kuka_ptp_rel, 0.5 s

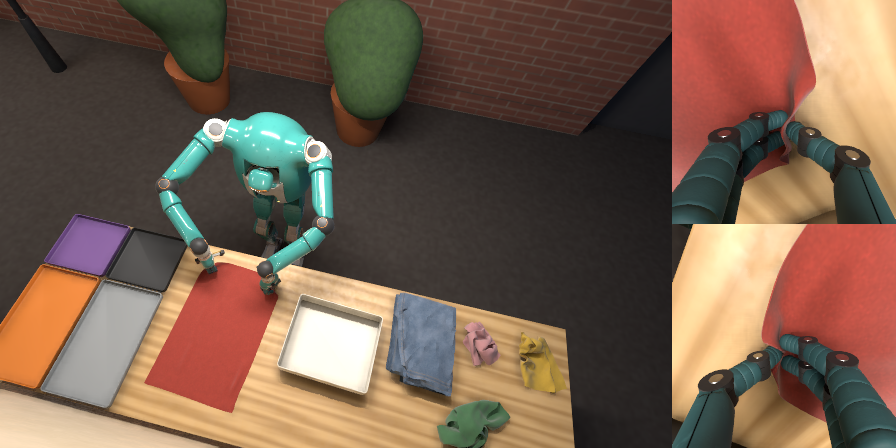R joints 78 41 -79 77 -97 75 -166, 519 -147 818, 1 0 -100, 78 62 1, 0, tips 0 -10 146, 12 4 147, -12 4 147. L joints 77 38 -76 68 -97 77 -173, 547 155 818, 0 0 -100, -79 62 0, 0, tips 0 10 146, 12 -5 147, -12 -5 147. Torso joints 486. Base. Camera 1049 494 2483, -48 -7 -87, -23 97 5

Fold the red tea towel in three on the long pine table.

R: PTP_REL {A1 0.36, A2 0.50, A3 0.16, A4 0.88, A5 0.20, A6 0.42, A7 0.42}
R: GRIP(0.3)
R: SET_thumb({thumb_x 0.0, thumb_y 24.0, thumb_z -16.3})
R: SET_index({index_x 0.0, index_y -19.9, index_z -12.2})
R: SET_middle({middle_x 0.0, middle_y -19.8, middle_z -12.5})
L: PTP_REL {A1 1.16, A2 0.57, A3 -1.67, A4 0.72, A5 1.41, A6 -0.69, A7 0.51}
L: GRIP(0.6)
L: SET_thumb({thumb_x 0.0, thumb_y -11.0, thumb_z -7.7})
L: SET_index({index_x 0.0, index_y 9.2, index_z -5.7})
L: SET_middle({middle_x 0.0, middle_y 9.0, middle_z -5.5})
